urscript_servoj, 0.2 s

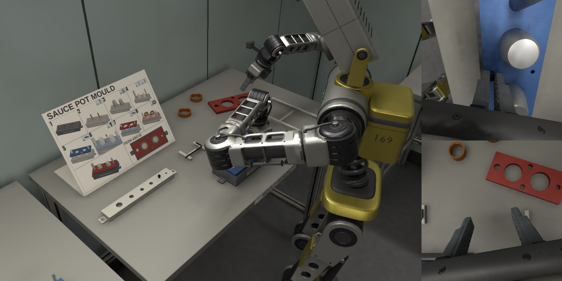R joints 62 74 -58 131 -118 87 66, 419 -302 185, 46 -10 -88, -22 -98 0, 60. L joints 74 10 -90 109 -106 92 153, 310 -35 79, 0 0 -100, 81 -58 0, 9. Torso joints 470. Base. Camera 76 1055 944, 28 -75 -60, -94 -35 1
servoj([1.0805, 1.2856, -1.0084, 2.2857, -2.0635, 1.5266, 1.1505]) # right
rq_move(116) # right
servoj([1.2835, 0.1739, -1.5663, 1.9030, -1.8510, 1.6144, 2.6683]) # left
rq_move(235) # left
set_torso([0.470])
set_base([0.000, 0.000, 0.0000])

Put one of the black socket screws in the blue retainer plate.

servoj([1.2804, 0.1741, -1.5699, 1.9012, -1.8553, 1.6111, 2.6672]) # left
rq_move(255) # left
set_base([0.000, 0.000, -0.0004])
